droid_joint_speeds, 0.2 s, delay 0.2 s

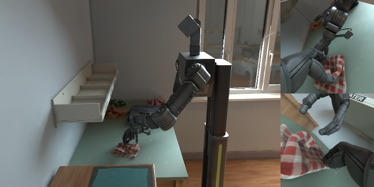R joints 4 9 -35 73 -42 -2 53, 495 -9 24, 47 28 -84, 72 42 55, 0, tips 13 39 104, 17 45 106, 4 40 105, -11 38 102, -23 40 92. L joints 49 38 -87 98 58 -41 -6, 429 63 88, -4 8 -100, -38 92 9, 50, tips 13 -8 105, 17 -71 105, 3 -71 105, -10 -71 102, -23 -72 92. Torso joints 843. Base. Camera 371 1495 867, 1 -95 -31, -100 0 -2

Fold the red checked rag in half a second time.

[0.00, -0.01, 0.01, -0.01, 0.00, 0.01, 0.00, 1.00, 0.000, 0.000, 0.000, 0.000, 0.000, 0.000, 0.000, 0.000, 0.000, 0.000, 0.000, 0.000, 0.000, 0.000, 0.000, 0.00, 0.00, 0.00, 0.00, 0.00, 0.00, 0.00, 0.38, 0.000, 0.000, 0.000, 0.000, 0.000, 0.000, 0.000, 0.000, 0.000, 0.000, 0.000, 0.000, 0.000, 0.000, 0.000, 0.000, 0.000, 0.000, 0.00]
